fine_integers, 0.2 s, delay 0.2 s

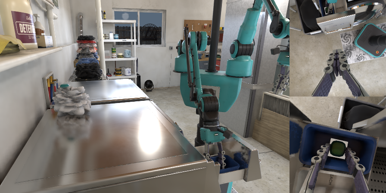R 682 186 887, 22 22 -95, 71 -71 -1, 43. L 467 367 1181, 18 -18 -97, -71 -71 0, 0. Camera 1401 271 1385, -83 -48 -28, -50 87 0
68174,18607,88737,-27597,-11392,-4348,4288,46664,36709,118105,27878,-11569,3691,0

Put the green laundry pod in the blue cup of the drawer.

68243,18592,88756,-27598,-11394,-4340,5797,46683,36705,118108,27885,-11573,3683,0
